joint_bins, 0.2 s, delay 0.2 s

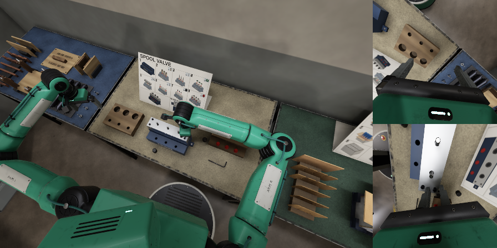R joints 84 15 -82 106 -94 98 163, 482 30 135, 0 0 -100, 96 28 0, 23. L joints 95 89 -78 113 97 -105 -133, 432 519 231, 0 0 -100, -37 93 0, 110. Torso joints 597. Base. Camera 209 -113 942, 36 18 -92, 31 -95 -7

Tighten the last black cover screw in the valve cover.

128 129 128 129 127 127 106 54 128 128 128 128 128 128 128 254 128 128 128 128
